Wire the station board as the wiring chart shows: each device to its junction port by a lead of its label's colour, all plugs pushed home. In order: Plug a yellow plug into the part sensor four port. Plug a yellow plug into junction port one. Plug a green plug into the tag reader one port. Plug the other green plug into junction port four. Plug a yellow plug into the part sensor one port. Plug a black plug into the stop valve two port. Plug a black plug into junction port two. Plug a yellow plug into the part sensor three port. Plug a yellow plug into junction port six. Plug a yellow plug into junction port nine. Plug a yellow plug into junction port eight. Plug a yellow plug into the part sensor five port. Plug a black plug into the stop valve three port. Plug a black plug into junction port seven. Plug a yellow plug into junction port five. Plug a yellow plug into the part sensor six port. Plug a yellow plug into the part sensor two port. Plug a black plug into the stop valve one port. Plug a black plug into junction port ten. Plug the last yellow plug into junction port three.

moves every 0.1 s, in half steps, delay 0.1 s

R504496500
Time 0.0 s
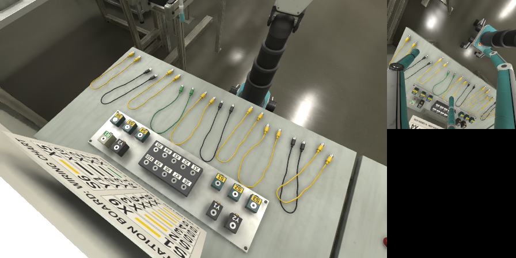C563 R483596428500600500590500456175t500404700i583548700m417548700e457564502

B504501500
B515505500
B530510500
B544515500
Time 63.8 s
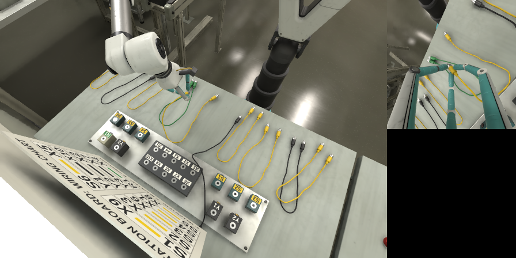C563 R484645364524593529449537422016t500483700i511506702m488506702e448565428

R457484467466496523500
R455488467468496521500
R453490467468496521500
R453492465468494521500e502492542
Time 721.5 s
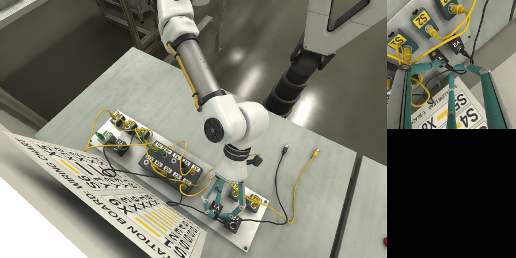C563 R511646259484580443490441420033t500463700i513507700m487508700e483560376

hold
hold
hold
hold
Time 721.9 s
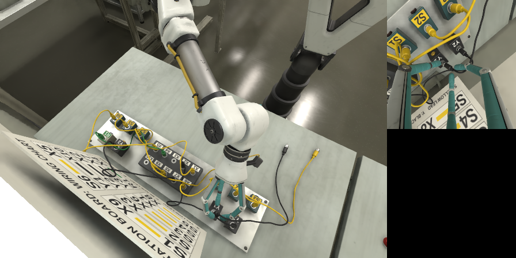C563 R511646259484580442490441420033t500463700i513507700m487508700e484560375

R506498503
R508498505
R508498505
hold
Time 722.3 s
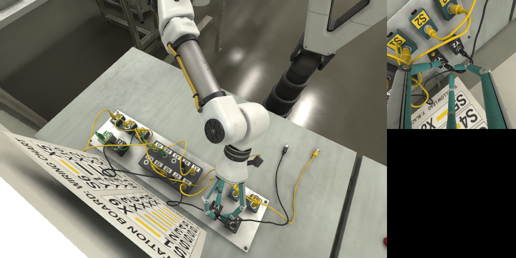C563 R512647259484580442490441420033t500463700i513507700m487508700e484560375

hold
hold
hold
Ri496498500m504497500
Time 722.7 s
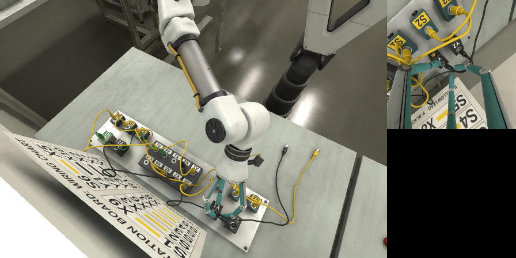C563 R512647259484580442490441420033t500463700i513507700m487508700e484560375

Ri494497500m506496500
hold
Ri494497499
Ri491496497m503499499
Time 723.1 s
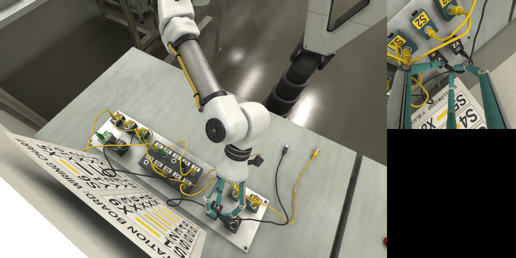C563 R512646259484580442490441420028t500463700i510506701m490505701e484560375

Ri491496497
Ri492497497
hold
Ri496500498
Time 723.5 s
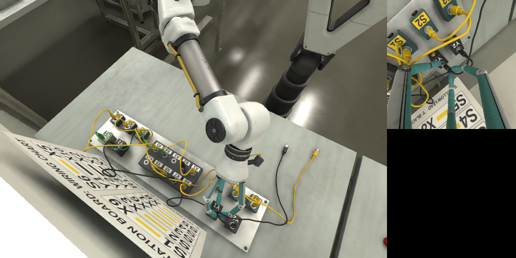C563 R512646259484580442490441420024t500463700i505503699m490506700e484560375

Ri499502499
Ri501503500
Ri503504501
Ri504504501
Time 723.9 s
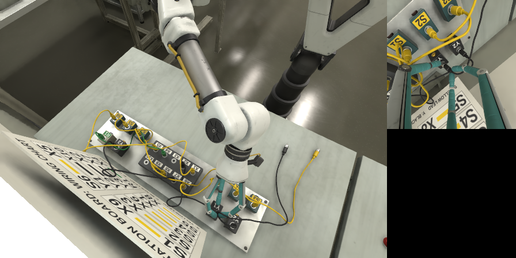C563 R512647259484580442490441420025t500463700i506504699m491507700e484560375

Ri504504502
Ri502502502
Ri499499500
Ri497497499
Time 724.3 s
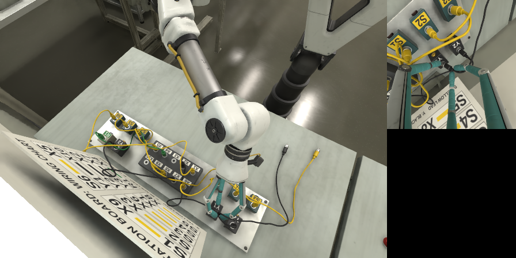C563 R512647259484580442490441420028t500463700i511507701m492506700e484560375

Ri496497499
Ri494495498
Ri492494497
Ri492494497
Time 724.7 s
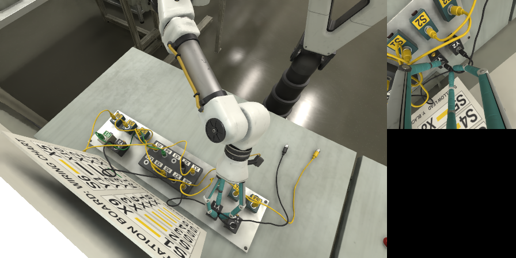C563 R512646259484580442490441420025t500463700i509505700m491505700e484560375

Ri493496497
Ri495498498
Ri497501498
Ri499503499
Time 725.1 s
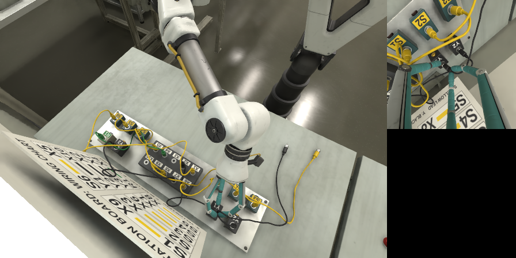C563 R512646259484580442490441420023t500463700i505502699m490505700e484560375

Ri501505500
Ri502506501
Ri503506502
hold
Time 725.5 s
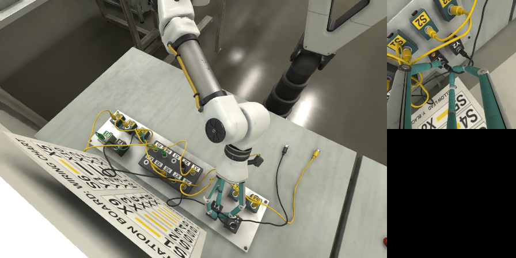C563 R512647259484580442490441420026t500463700i507506699m492507700e484560375

Ri501501502
Ri499498500
Ri498497499
hold
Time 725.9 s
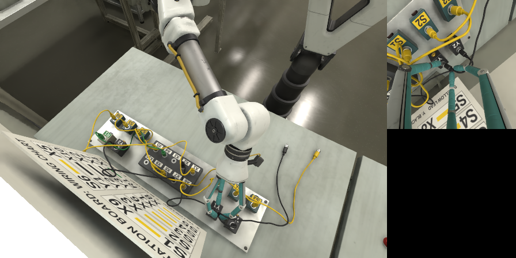C563 R512647259484580442490441420027t500463700i509507701m491506700e484560375

Ri497496498
Ri496495498
Ri494494497
Ri494495498
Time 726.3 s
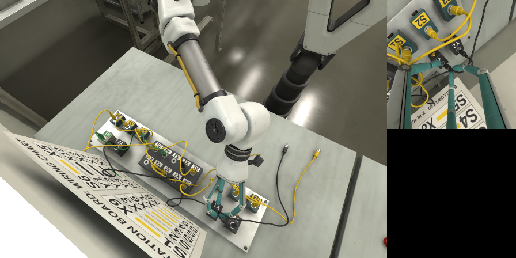C563 R512646259484580442490441420025t500463700i508503699m491505700e484560375

Ri494497498
Ri495500500
Ri497503501
Ri499506501
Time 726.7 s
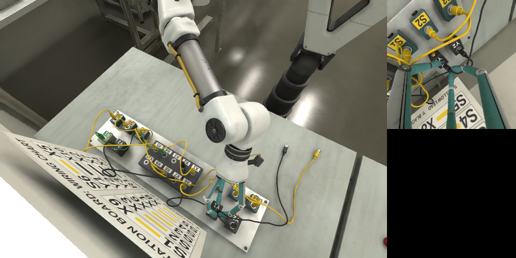C563 R512646259484580442490441420023t500463700i505502699m490505700e484560375

Ri502507501
Ri503507500
Ri503505500
Ri502500500
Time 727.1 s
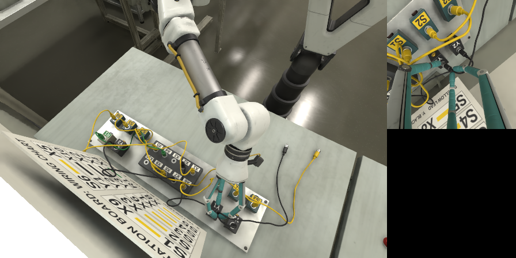C563 R512647259484580442490441420027t500463700i507507700m491507700e484560375

Ri500497500
Ri499494500
Ri497494500
Ri496494499
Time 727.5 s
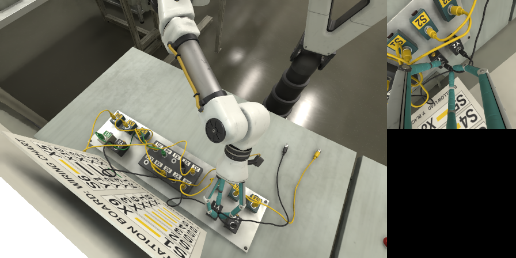C563 R512647259484580442490441420025t500463700i509503700m492505700e484560375

Ri495497499
Ri495501498
Ri496505498
Ri499508499
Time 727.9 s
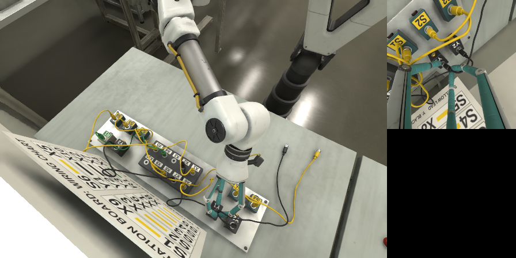C563 R512646259484580442490441420024t500463700i506502700m491505700e484560375

Ri501508499
Ri501507500
Ri501505501
Ri501502502
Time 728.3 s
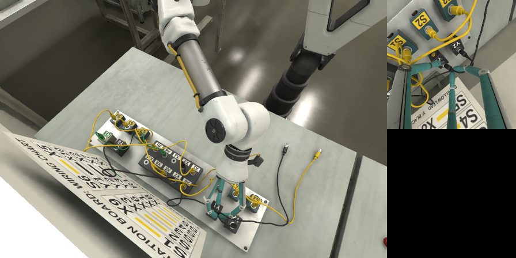C563 R512647259484580443490441420027t500463700i508507699m492507700e484560375

Ri500498501
Ri499497500
hold
Ri499498500
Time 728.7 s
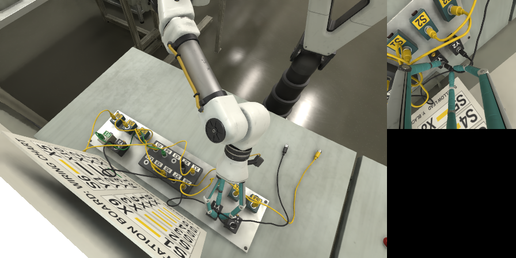C563 R512647259484580442490441420026t500463700i509506700m491505700e484560375

hold
hold
Ri499499499
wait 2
Ri503502500m496503500
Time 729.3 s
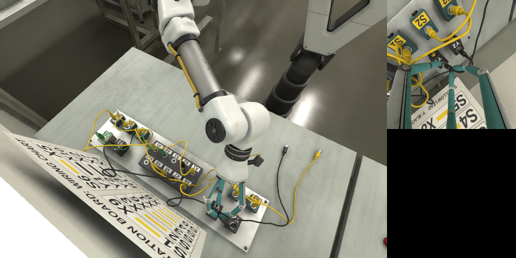C563 R512647259484580442490441420026t500463700i509505700m491505700e484560375

hold
Ri502501500
hold
hold
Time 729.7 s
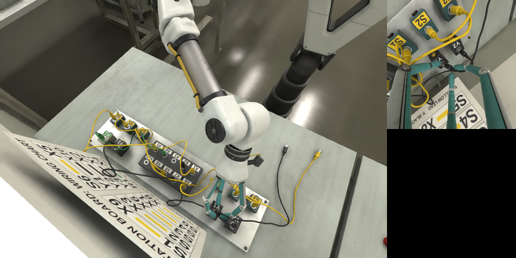C563 R512647259484580443490441420031t500463700i512506700m487508700e484560375

hold
hold
hold
hold
R504498502
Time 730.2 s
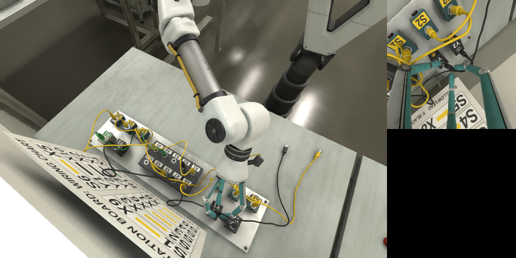C563 R512647259484580442490441420031t500463700i512506700m487508700e484560375

R504500504
R502500504
R500502504
hold
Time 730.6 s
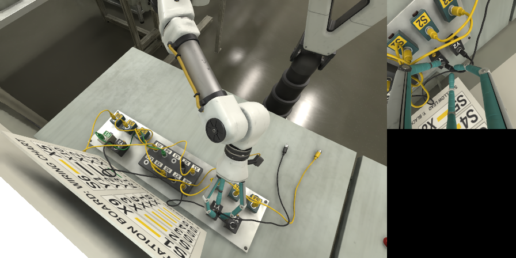C563 R512647259484580442490441420031t500463700i512506700m487508700e483560376

R502500502
hold
hold
hold
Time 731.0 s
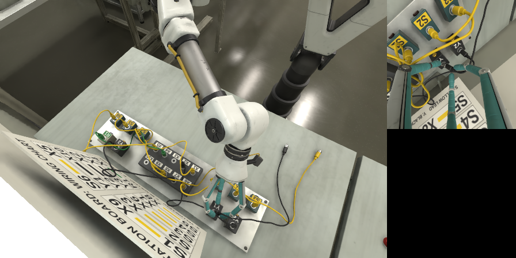C563 R512647259484580442490441420031t500463700i512506700m487508700e483560376

Ri496498500m503498500
Rm505497500
hold
Ri495498499
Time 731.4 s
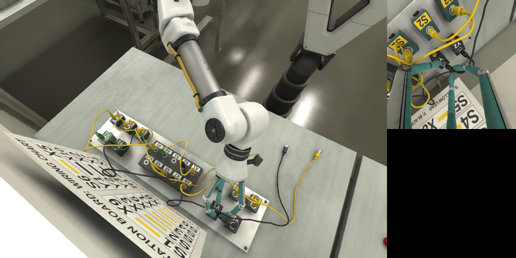C563 R512647259484580442490441420028t500463700i510505700m490506700e483560376

Ri494498498
Ri494498498m502499499
Ri494498497
Ri495498498
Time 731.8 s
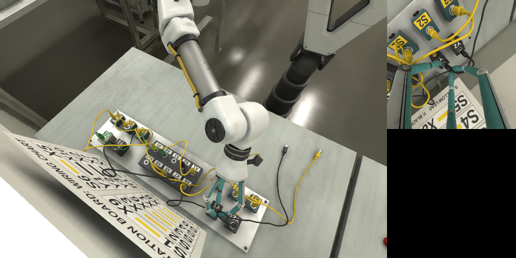C563 R512647259484580442490441420025t500463700i507504699m490505701e483560376

Ri497498498
Ri498499499
Ri500499500
Ri501501501
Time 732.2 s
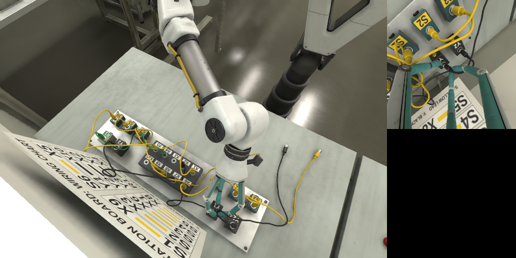C563 R512647259484580442490441420025t500463700i506504699m490505700e483560376

Ri502501501
Ri501502501
hold
Ri499501500
